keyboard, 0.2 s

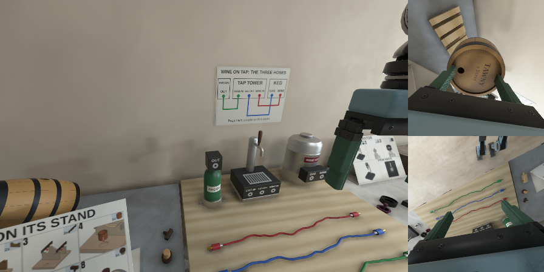R 247 128 174, 0 100 0, -100 0 0, 110. L -591 304 293, 34 59 74, 24 -81 54, 89. Base. Camera 566, 0 34 94, 100 0 0

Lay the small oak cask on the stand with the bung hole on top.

L> a30 f4 s28 i5 q3 l2 z21
